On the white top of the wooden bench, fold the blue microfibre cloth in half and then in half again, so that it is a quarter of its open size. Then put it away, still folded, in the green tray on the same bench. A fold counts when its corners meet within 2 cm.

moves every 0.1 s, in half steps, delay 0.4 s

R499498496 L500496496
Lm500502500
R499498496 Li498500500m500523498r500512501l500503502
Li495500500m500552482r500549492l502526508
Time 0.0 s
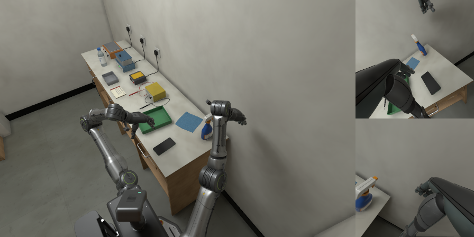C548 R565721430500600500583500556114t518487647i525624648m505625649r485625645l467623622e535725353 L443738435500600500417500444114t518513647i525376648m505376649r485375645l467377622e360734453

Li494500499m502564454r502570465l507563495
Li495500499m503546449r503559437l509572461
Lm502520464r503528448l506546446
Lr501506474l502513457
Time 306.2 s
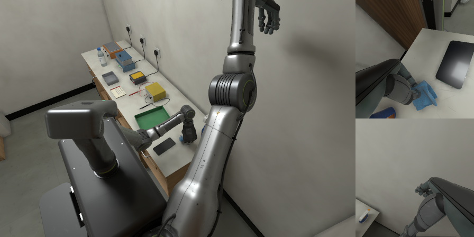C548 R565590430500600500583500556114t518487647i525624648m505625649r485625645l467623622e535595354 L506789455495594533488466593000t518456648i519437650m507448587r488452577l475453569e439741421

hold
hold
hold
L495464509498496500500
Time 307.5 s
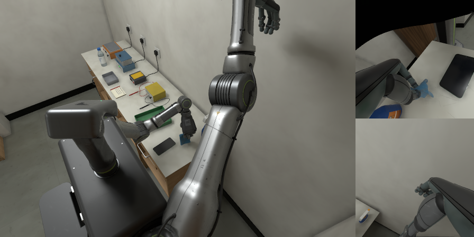C548 R565590430500600500583500556114t518487647i525624648m505625649r485625645l467623622e535595354 L504771457495598517473482595000t518456648i519437650m507448587r488452577l475453569e434734435

hold
hold
hold
hold
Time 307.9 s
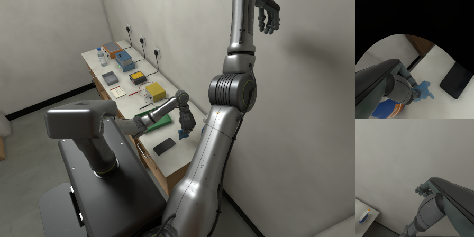C548 R565590430500600500583500556114t518487647i525624648m505625649r485625645l467623622e535595354 L503766458494598517467482593000t518456648i519437650m507448587r488452577l475453569e432732437

hold
hold
hold
hold
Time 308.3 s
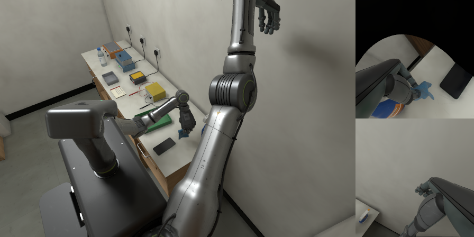C548 R565590430500600500583500556114t518487647i525624648m505625649r485625645l467623622e535595354 L503765458494598517467482593000t518456648i519437650m507448587r488452577l475453569e432732438

hold
hold
hold
hold
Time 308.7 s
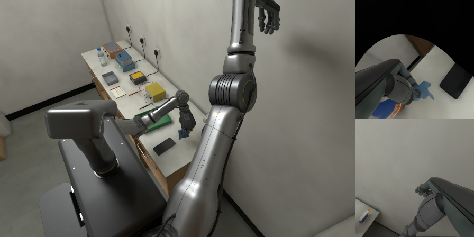C548 R565590430500600500583500556114t518487647i525624648m505625649r485625645l467623622e535595354 L503766458494598517467482593000t518456648i519437650m507448587r488452577l475453569e432732438

hold
L478496513500484500500
L456496529500468500500
L434496540500456500500
L428496545500452500500
L426496545502452500500
L428496545502452500500
L428496545502452500500
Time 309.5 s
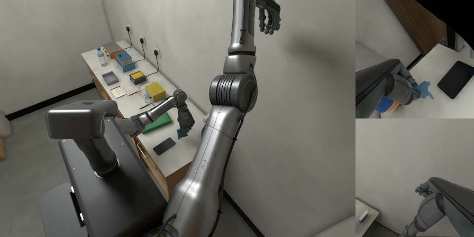C548 R566590430500600500583500556114t518487647i525624648m505625649r485625645l467623622e535595354 L498765461491598516456482588000t518456648i519437650m507448587r488452577l475453569e425730441

L428496545500452500500
L428496545500452500500
L426496547500452500500
L426496547502450500500
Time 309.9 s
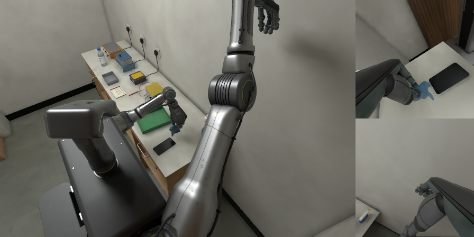C548 R565590430500600500583500556114t518487647i525624648m505625649r485625645l467623622e535595354 L486765469487598514434481573000t518456648i519437650m507448587r488452577l475453569e408726445

L426496547502450500500
L428496545502450502500
L428498545502452502500
L428498545502452502500
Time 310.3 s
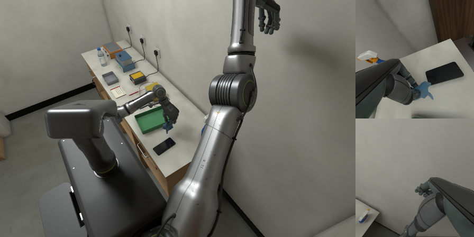C548 R565590430500600500583500556114t518487647i525624648m505625649r485625645l467623622e535595353 L474765477484598509417481552000t518456648i519437650m507448587r488452577l475453569e391719449

L426498547502452502500
L426498547502452502500
L426500547502452502500
L428502547502452502500
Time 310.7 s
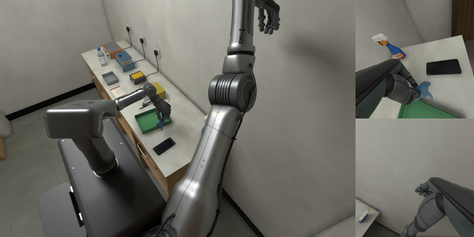C548 R565590430500600500583500556114t518487647i525624648m505625649r485625645l467623622e535595353 L463765484480598505406480528000t518456648i519437650m507448587r488452577l475453569e377711450

L428504547501452504500
L428506547501452506500
L428510545501452508500
L432518544500454512500
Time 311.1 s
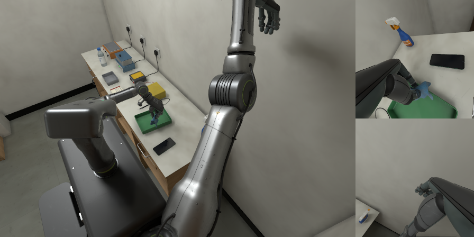C548 R565590430500600500583500556114t518487647i525624648m505625649r485625645l467623622e535595353 L451765492478598499402478502000t518456648i519437650m507448587r488452577l475453569e366702451

L438528541498458518500
L458550531495470528500
L484566518492482535500
L511564509490494533500
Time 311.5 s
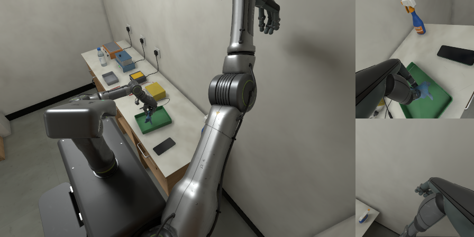C548 R565590430500600500583500556114t518487647i525624648m505625649r485625645l467623622e535595353 L439767499475597493406474476000t518456648i519437650m507448587r488452577l475453569e359696450

L531550508493498525500
L543532511
L549522512
L551518514
